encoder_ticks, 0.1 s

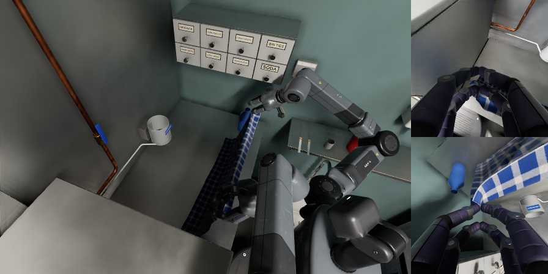R joints 83 129 -52 120 -87 78 115, 412 -595 370, 57 -33 -75, 50 87 -1, 0, tips 22 -7 176, 22 12 177, -22 6 177, -22 -6 178. L joints 152 19 -100 115 -73 93 21, 410 -34 371, 65 24 -72, 39 -92 4, 0, tips 23 5 177, 22 -8 178, -22 -10 177, -22 9 177. Torso joints 643. Camera 364 235 1078, 22 -60 -77, -93 -36 1
2997,3511,1455,3410,1061,2940,3353,0,22,-7,176,22,12,177,-22,6,177,-22,-6,178,3779,2264,910,3358,1215,3109,2290,0,23,5,177,22,-8,178,-22,-10,177,-22,9,177,643

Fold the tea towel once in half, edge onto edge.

2990,3486,1538,3383,1068,2991,3358,0,22,19,162,22,-26,155,-22,-32,154,-22,32,154,3809,2290,934,3325,1231,3145,2243,0,22,-22,162,22,31,154,-22,25,156,-22,-27,155,643
